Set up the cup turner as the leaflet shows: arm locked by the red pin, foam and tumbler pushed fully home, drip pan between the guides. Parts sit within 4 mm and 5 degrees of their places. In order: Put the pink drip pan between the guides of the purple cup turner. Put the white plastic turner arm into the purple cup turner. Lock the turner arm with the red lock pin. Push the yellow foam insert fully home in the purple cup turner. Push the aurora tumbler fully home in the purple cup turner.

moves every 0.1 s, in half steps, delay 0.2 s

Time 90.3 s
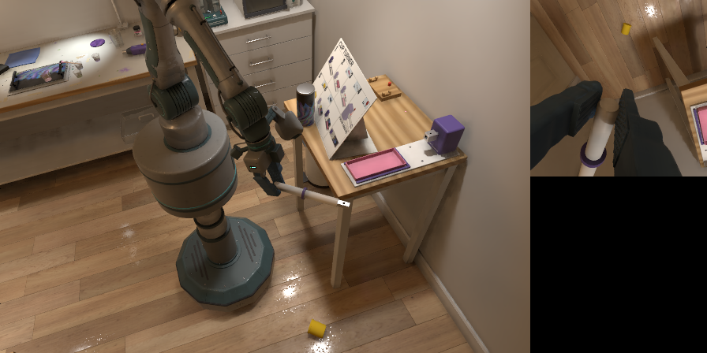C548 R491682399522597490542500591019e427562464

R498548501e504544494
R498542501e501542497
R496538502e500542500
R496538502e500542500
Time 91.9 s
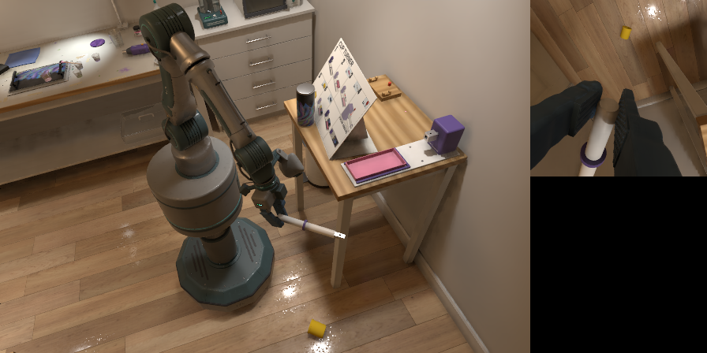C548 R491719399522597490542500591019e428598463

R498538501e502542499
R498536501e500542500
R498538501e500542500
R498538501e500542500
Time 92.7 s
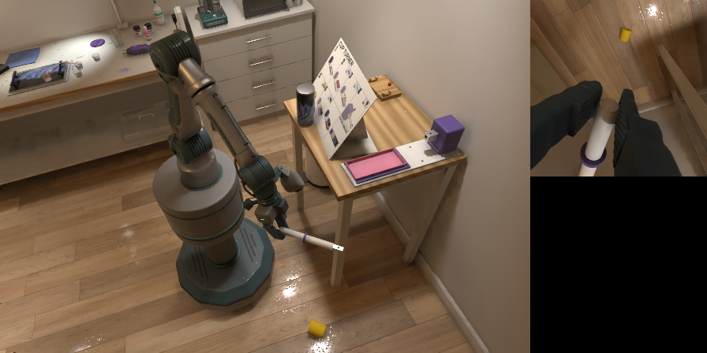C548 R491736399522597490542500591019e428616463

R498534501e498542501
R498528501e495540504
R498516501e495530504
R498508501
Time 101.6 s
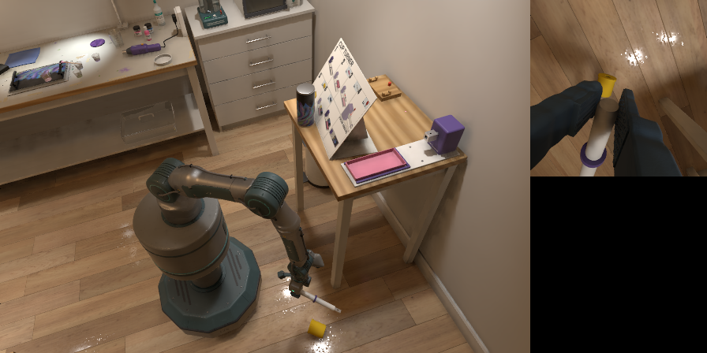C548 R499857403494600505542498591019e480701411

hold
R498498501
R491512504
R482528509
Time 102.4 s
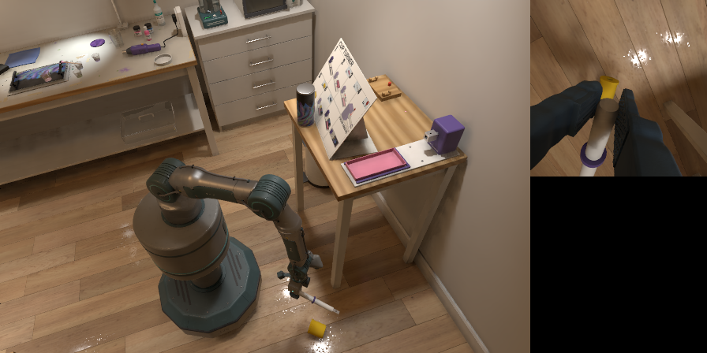C548 R497864405494600503543500590019e481707412

R460568519
R464570517
R464568517498500496500
R465566516
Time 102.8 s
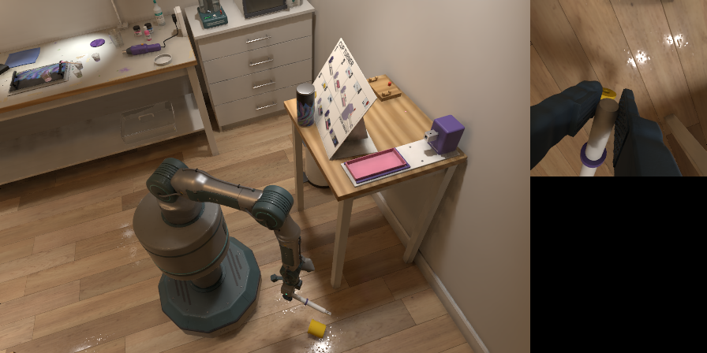C548 R489878408494600503542500591019e483719411

R466566516
R464568517
R464566517499500498500
R464566517
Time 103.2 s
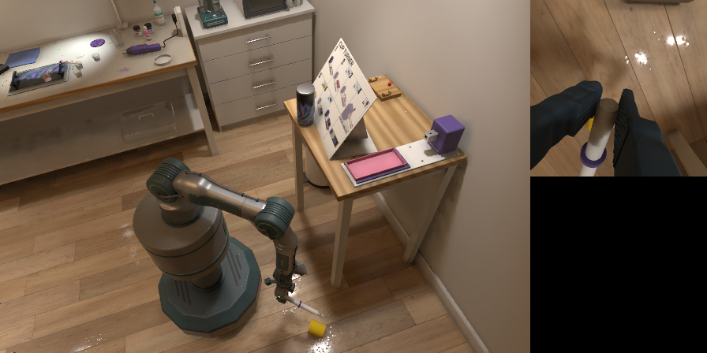C548 R482893412495600502542500591019e483734411

R463566519
R461566520498500496500
R461564520
R462564518
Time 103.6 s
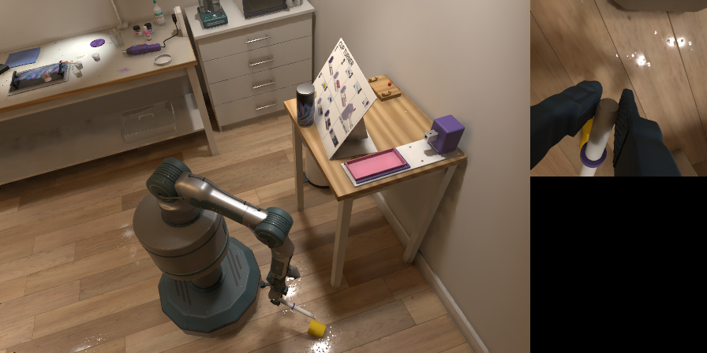C548 R474908415495600502542500591019e481749412

R468560512
R476554509
R487548506
R495544503
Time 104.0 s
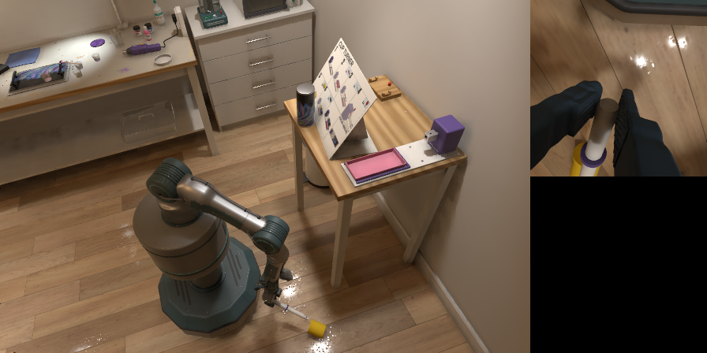C548 R467922419496600502542500591019e477763414

R498542501
R498540501
R498532501
R498522501
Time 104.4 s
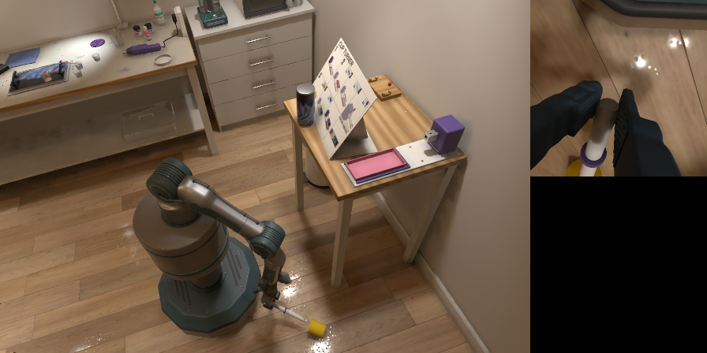C548 R465932419496600502542500591019e473773415

R500512500
hold
hold
hold
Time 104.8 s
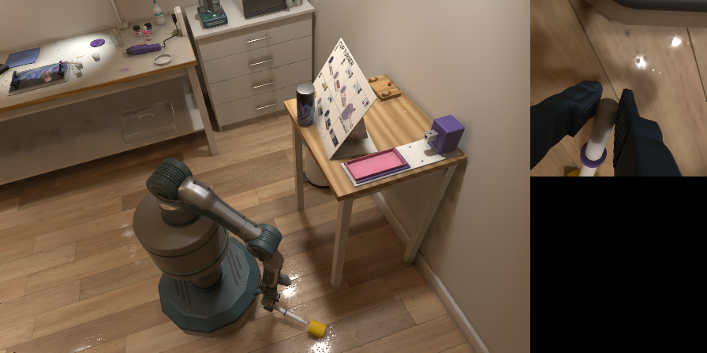C548 R465938420497600502542500591019e470779417

hold
R500496500
R502494499
R502492499
R502494499
hold
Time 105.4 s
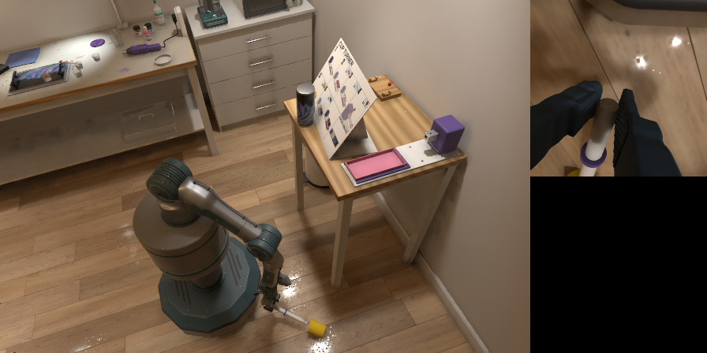C548 R465938420497600502542500591019e470779417

hold
R502504499
R505510497
R509512496
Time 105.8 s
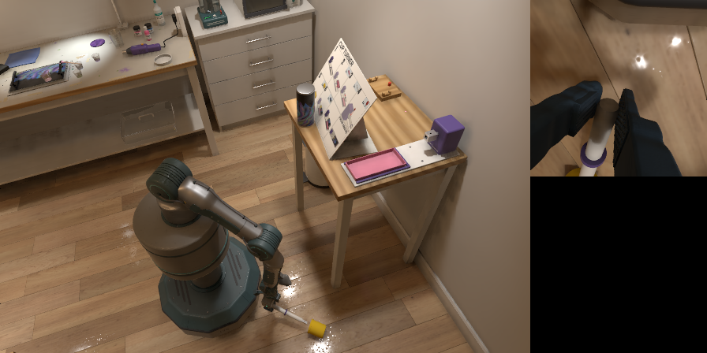C548 R465938419497600502542500591019e471778417

R511510495500500500500
R511506495
R509502496
R507500497
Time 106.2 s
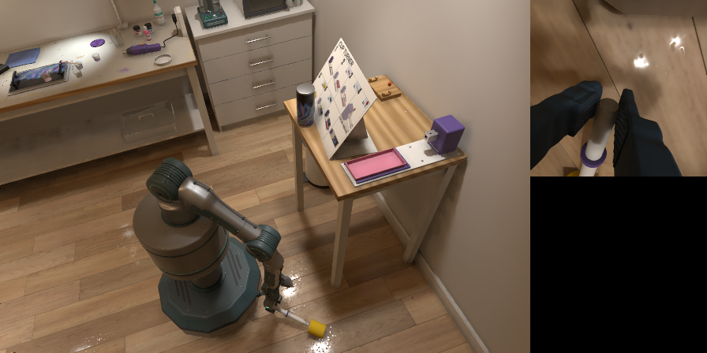C548 R467940418496600502542500591019e469781417

hold
hold
hold
R504498498
R508502498
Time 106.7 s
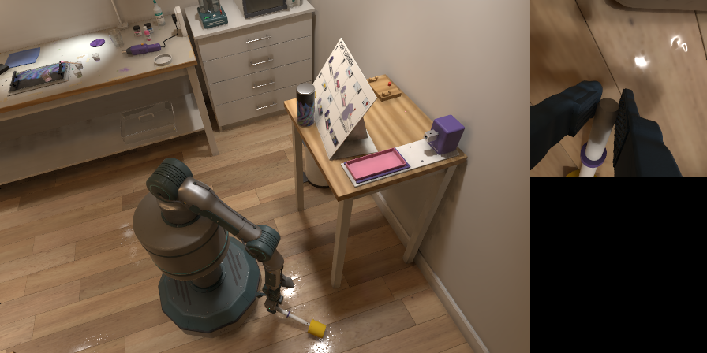C548 R468941418496600502542500591019e469782418

R510502498
R511500495
R510498493
R511500495
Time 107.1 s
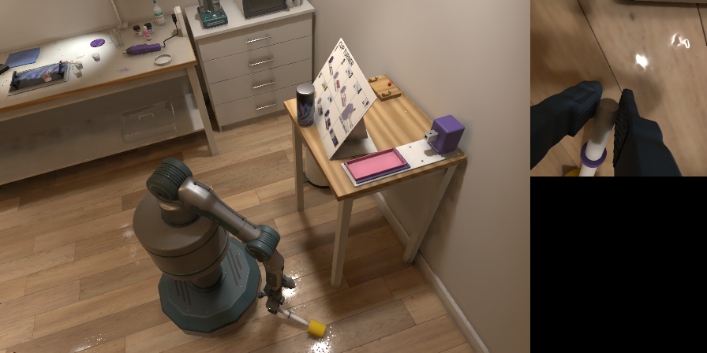C548 R470942418496600502542500591019e468782418

R509500496
R507498497
R507498497
R509498496
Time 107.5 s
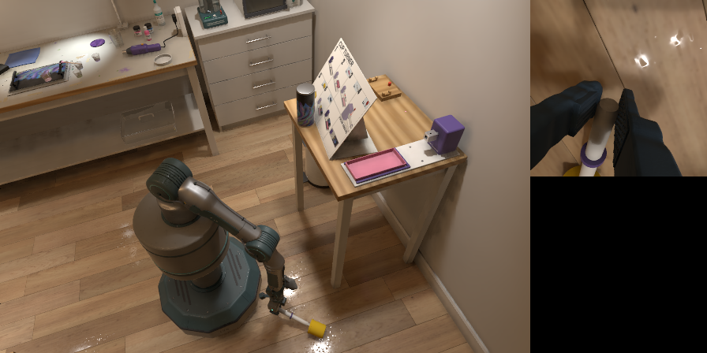C548 R472942416496600502542500591019e468783418

R509498496
R510498498
R508498498
R505496497
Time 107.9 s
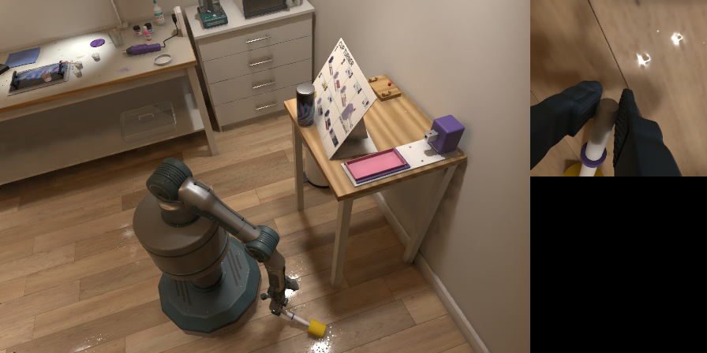C548 R474942415496600502542500591019e468783418

hold
hold
hold
hold
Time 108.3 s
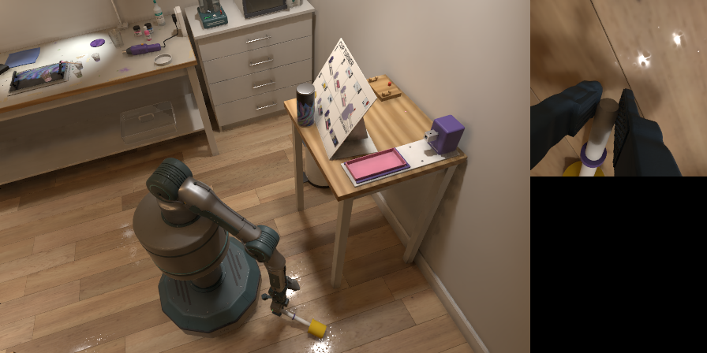C548 R475942415496600502542500591019e468783418

R504498498499500498500
R505498497
R509498496498500496500
R509498496497500495500
R512496497497500493500
R514496496497500493500
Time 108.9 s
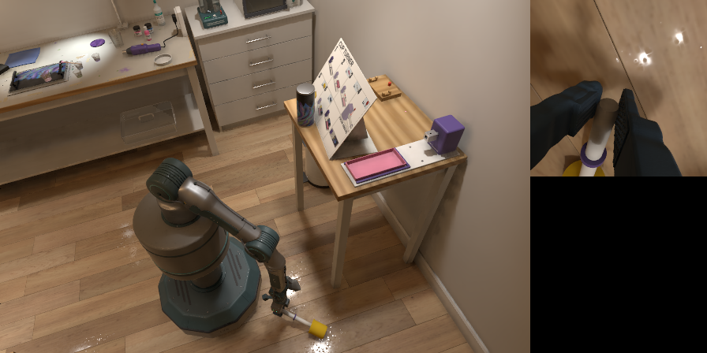C548 R476942414498600501542500591019e468783418

R516496492497500493500
R518498492497500493500
R518496492496500491500
R518494492496500491500
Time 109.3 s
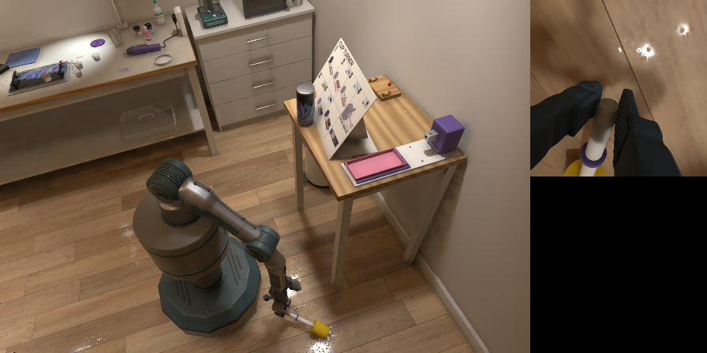C548 R479942413502600499542500591019e468783418

R519492489495500489500
R519492489495500489500
R521492488495500489500
R524492489495500489500
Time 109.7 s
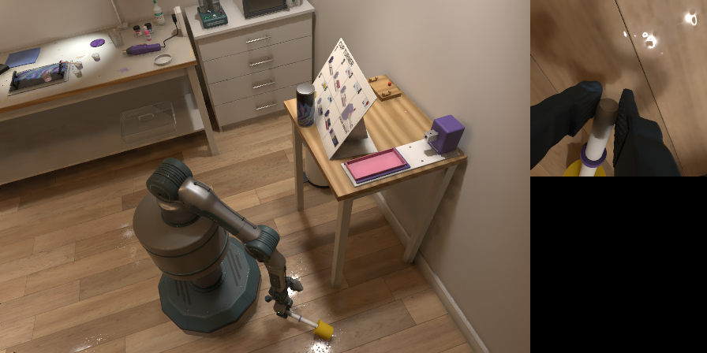C548 R483942411509600496542500591019e468783418

R525492488495500489500
R526492490494500487500
R528490489494500487500
R526488490493500485500
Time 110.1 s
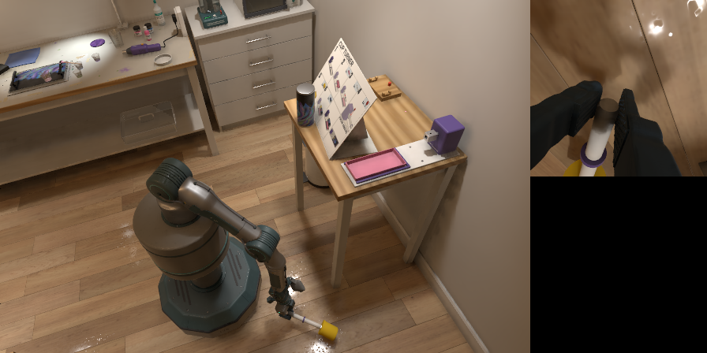C548 R488941409516598493542500591019e468783418

R524488489494500487500
R518490492495500489500
R516492492497500493500
R511492495497500495500
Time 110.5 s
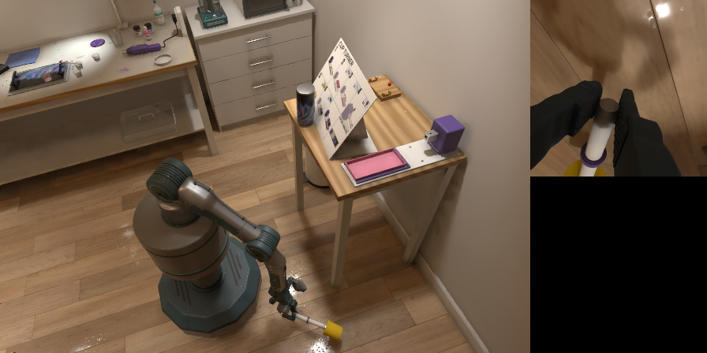C548 R493939407524596489542500591019e469782418

hold
hold
hold
hold
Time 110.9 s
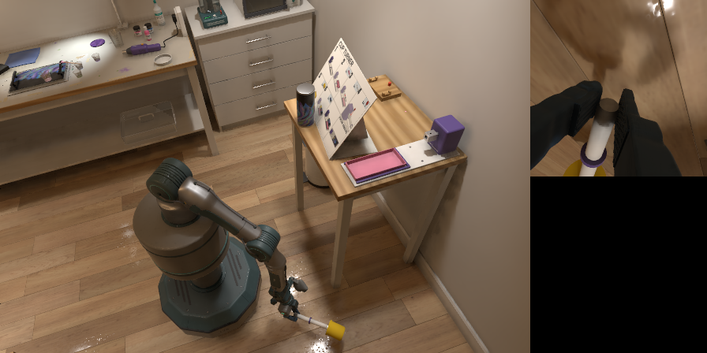C548 R495938406527595488542500591019e469782418

hold
R503490497498500496500
R508482494497500493500
R515472493495500489500
R518464492494500487500
R520460491494500487500
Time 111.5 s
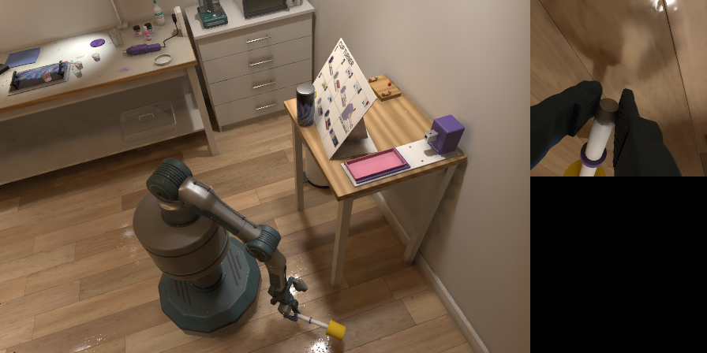C548 R496936405530594486542500591019e469781417

R522460490494500487500
R520462491494500487500
R519462489493500485500
R518462492493500485500
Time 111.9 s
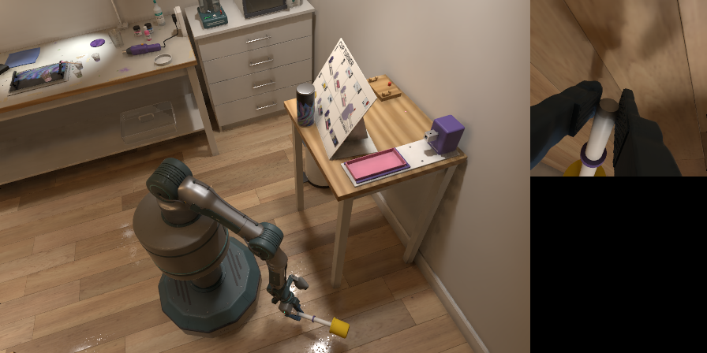C548 R500928403538591483542500591019e472776416

R519462493493500485500
R519460493494500487500
R519458493494500487500
R518448492494500487500
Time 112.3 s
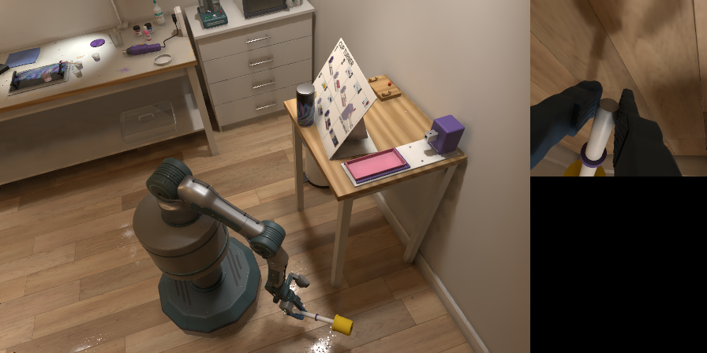C548 R504921402547586479542500591019e474771415

R514438493496500491500
R515420493497500495500
R513410494
R511402495499500498500
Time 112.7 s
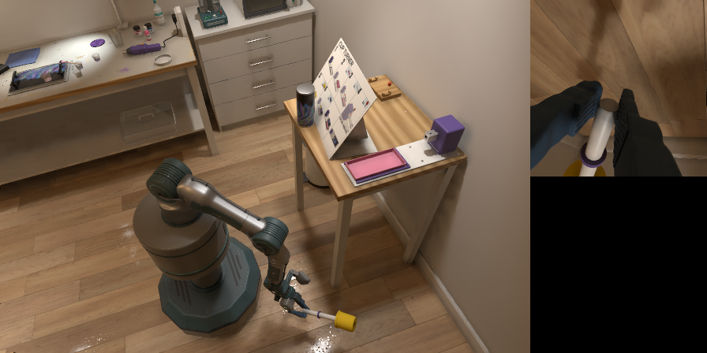C548 R508910400553582476542500591019e477764414

R511400495499500498500
R513398494
R514398493499500498500
R514400493
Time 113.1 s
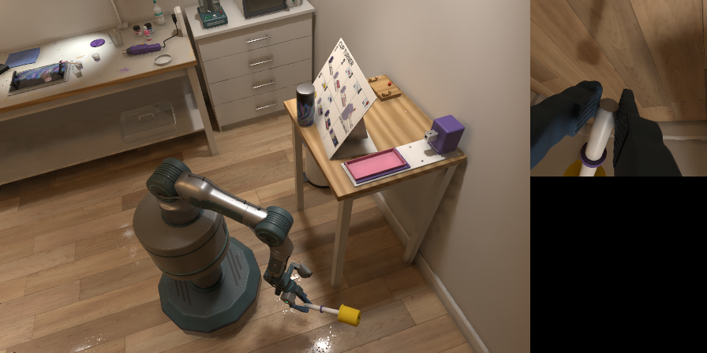C548 R510890399554581476542500591019e482745412

R515400495499500498500
R515400495
R514398496499500498500
R511398495
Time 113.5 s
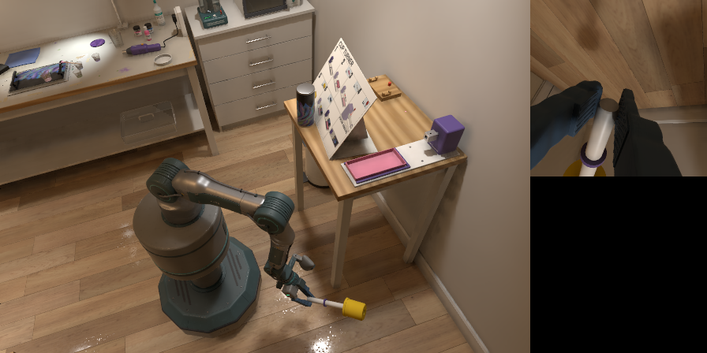C548 R513869398554580475542500591019e483725411

R510396493498500496500
R510396493
R511398495
R510398498
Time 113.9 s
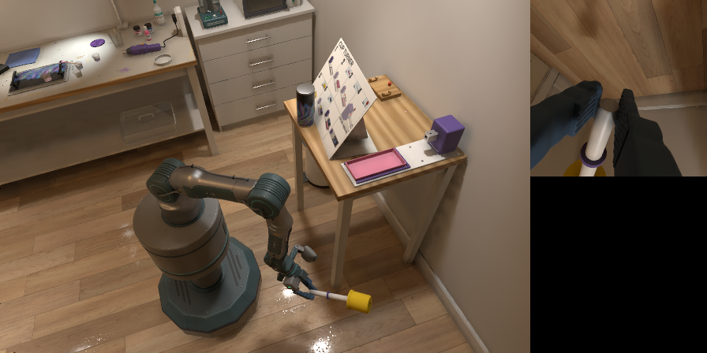C548 R516848396555579475542500591019e481704412

R507396497
R504394498
R501396497500500500500
R503396496
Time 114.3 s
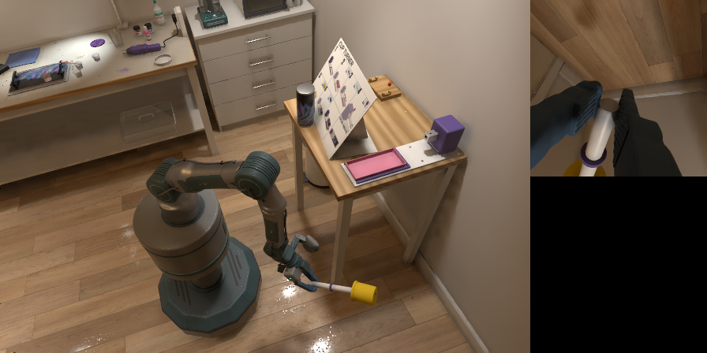C548 R518827396555579475542500591019e474684415

R505396496501500502500
R505396497
R504398500
R504398500
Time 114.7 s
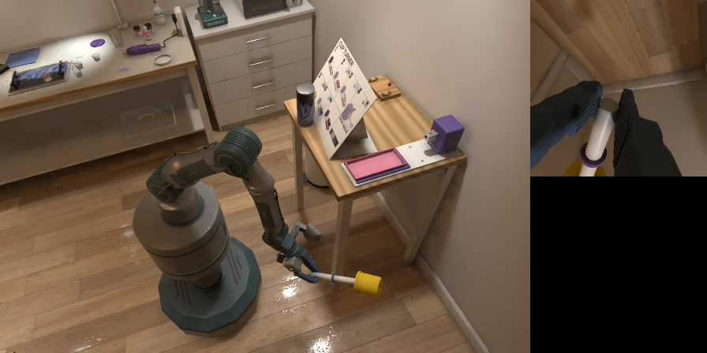C548 R518806395554580475542500591019e463664420

R505398497
R505398496500500500500
R503398496
R503396496
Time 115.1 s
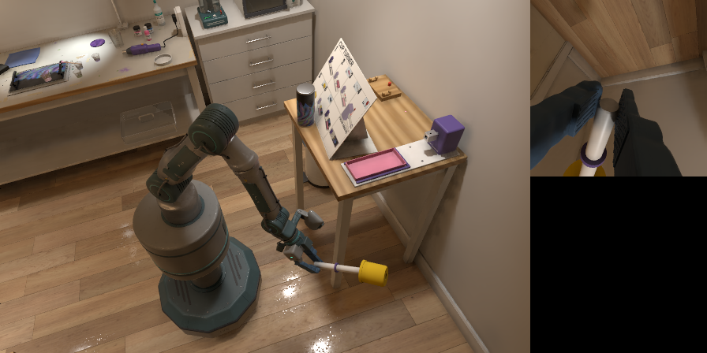C548 R520785395554580475542500591019e450648427

R503396496500500500500
R503400496
R503404496498500501500
R504402500500500500500
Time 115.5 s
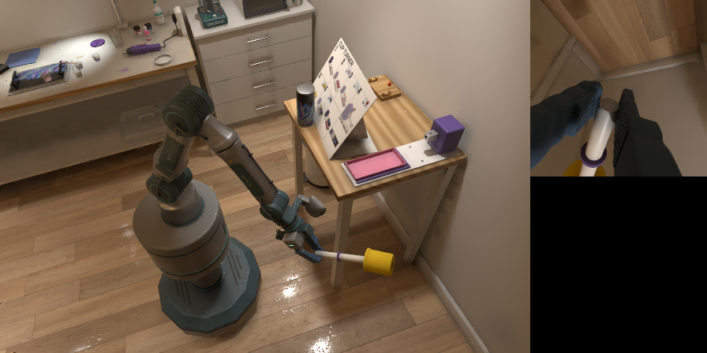C548 R520764394554581475542500591019e435637434

R503400503
R501414502
R500434500500500500500
R502462499
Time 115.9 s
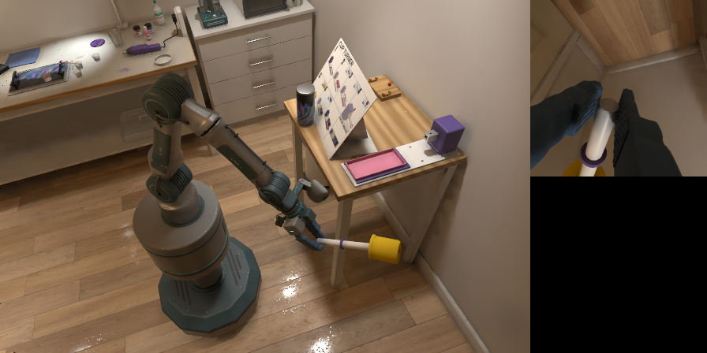C548 R521744394553581475542500591019e422631440

hold
hold
hold
R496496502
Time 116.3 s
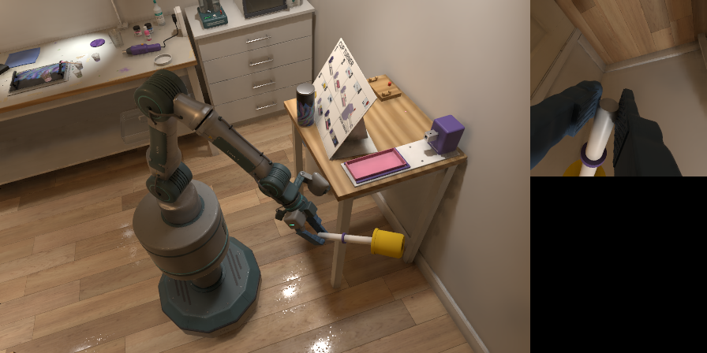C548 R522738394553581475542500591019e418629442

hold
R496496502
R495496503
hold
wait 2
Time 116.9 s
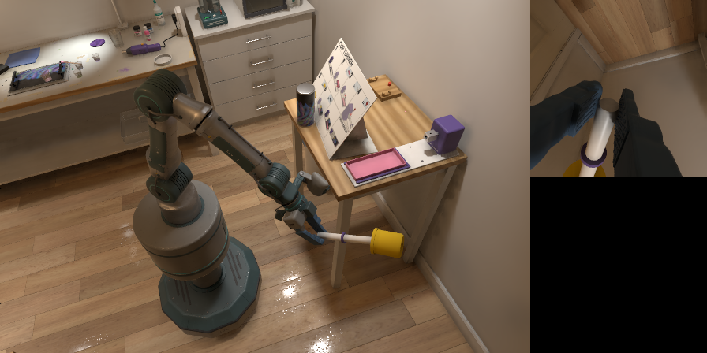C548 R521738394553581475542500591019e417629442

hold
R498490501e502494499
R498482501e502486499
R498472501e502476499
R496466500e502470499
R497458499e502462499
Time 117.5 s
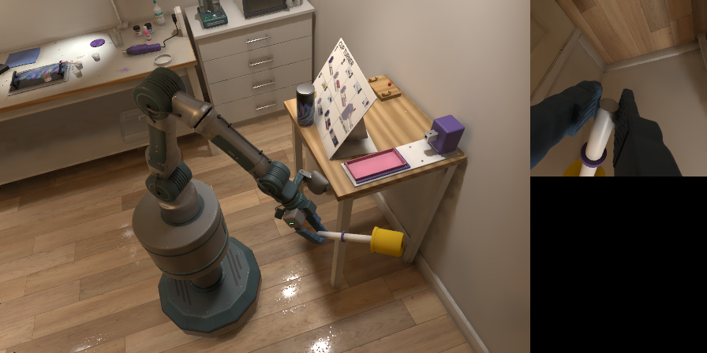C548 R521735394553581475542500591019e417628442

R498452501e500458500
R498444501e496456502
R496446502e496456502
R496448502e498456501
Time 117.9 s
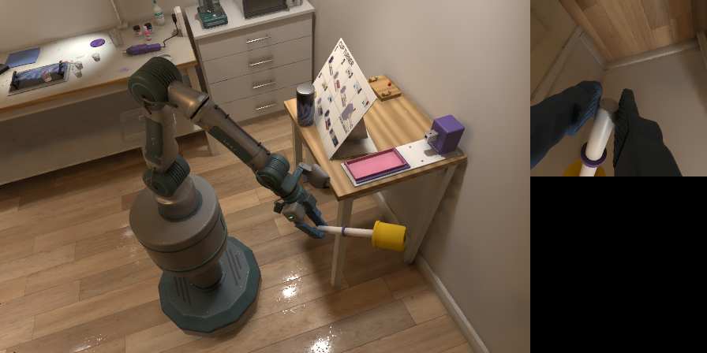C548 R521727394553581475542500591019e417620442

R498454501e502458499
R498454501e502458499
R498456501e504458498
R498454501e504458498
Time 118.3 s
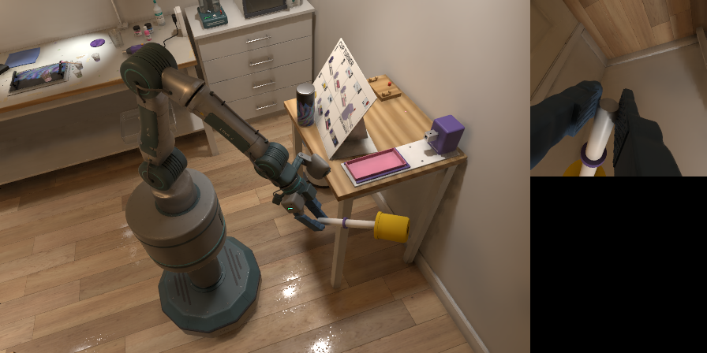C548 R521717394553581475542500591019e416611442

R498454501e502458499
R498454501e502458499
R496452502e500458500
R496454502e502458499
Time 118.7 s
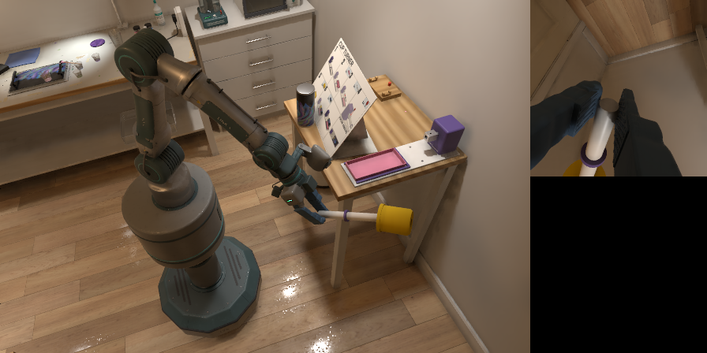C548 R521708394553581475542500591019e416602442

R496456502e502458499
R498458501e504458498
R498454501e502458499
R498452501e502458499
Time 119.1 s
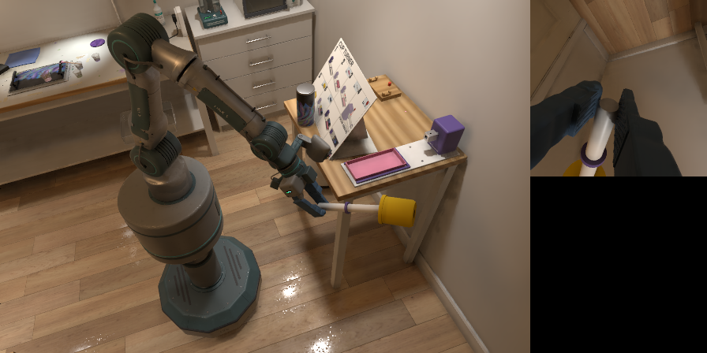C548 R521699394553581475542500591019e416593442

R496450502e500458500
R496454502e502458499
R496454502e502458499
R498454501e504458498
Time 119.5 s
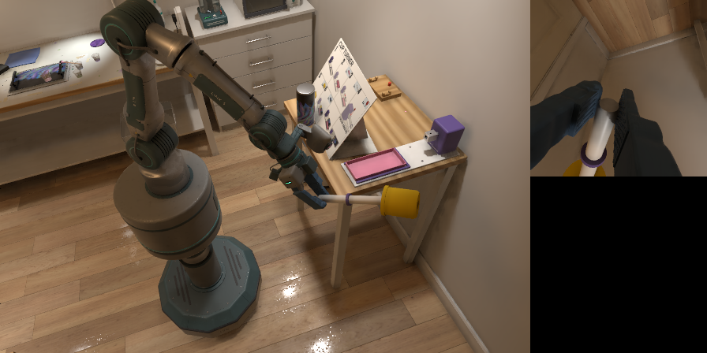C548 R521690394553581475542500591019e416584443

R497454499e504458498
R496456500e504458498
R496454502e502458499
R496452502e502458499
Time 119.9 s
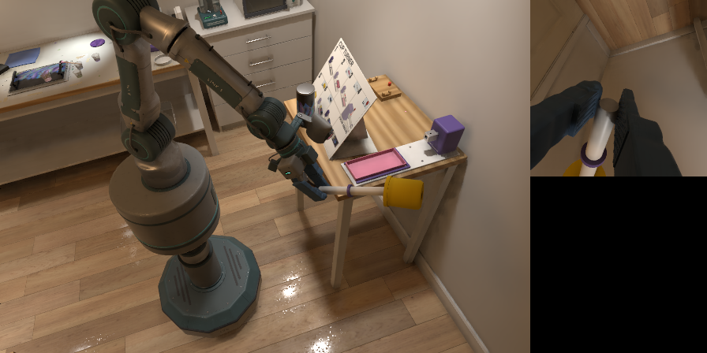C548 R521681394553581475542500591019e416575442

R498452501e502458499
R498454501e504458498
R496454502e504458498
R496456502e504458498
